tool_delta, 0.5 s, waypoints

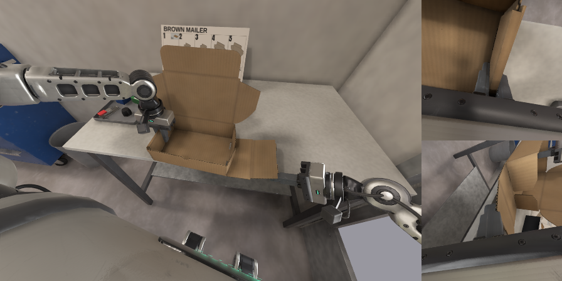R 191 396 189, -75 52 42, -45 -86 25, 0. L -176 396 346, 0 100 0, -97 0 24, 9. Base. Head 20 50. Camera 1274, 0 77 64, 100 0 0

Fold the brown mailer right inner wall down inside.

R483547496510511493501 L500499500500500501495 B500500500
